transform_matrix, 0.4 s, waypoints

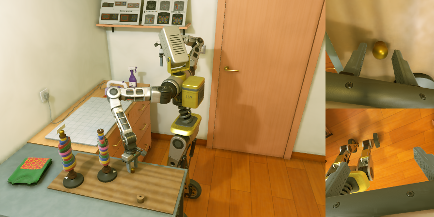R 273 -297 1256, 0 0 -100, 0 -100 0, 110. L 120 529 882, 0 0 -100, 22 98 0, 45. Base. Camera -535 1504 1894, 37 -80 -47, -91 -41 -2
right matrix: 1.000 -0.002 0.000 0.273 -0.002 -1.000 0.001 -0.297 0.000 -0.001 -1.000 1.256; gripper: 0.110
left matrix: -0.975 0.220 0.001 0.120 0.220 0.975 0.001 0.529 0.000 0.001 -1.000 0.882; gripper: 0.045
base: 0.000 0.000 0.000

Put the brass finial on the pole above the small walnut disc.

left matrix: -0.976 0.220 0.001 0.120 0.220 0.976 0.001 0.528 -0.001 0.001 -1.000 0.869
